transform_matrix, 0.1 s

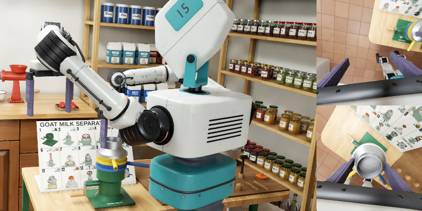R 470 3 1040, 0 0 -100, 19 -98 1, 92. L 426 310 1208, 0 0 -100, 0 -100 0, 128. Base. Camera -799 1010 1530, 70 -69 -20, -69 -72 8
right matrix: 0.982 0.188 0.003 0.470 0.188 -0.982 -0.005 0.003 0.003 0.005 -1.000 1.040; gripper: 0.092
left matrix: 1.000 0.000 0.000 0.426 0.000 -1.000 0.000 0.310 0.000 0.000 -1.000 1.208; gripper: 0.128
base: 0.000 0.000 0.000

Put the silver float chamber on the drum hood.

right matrix: 0.982 0.189 0.004 0.469 0.189 -0.982 -0.004 0.003 0.003 0.004 -1.000 1.040; gripper: 0.052
left matrix: 1.000 0.000 0.000 0.426 0.000 -1.000 0.000 0.310 0.000 0.000 -1.000 1.207
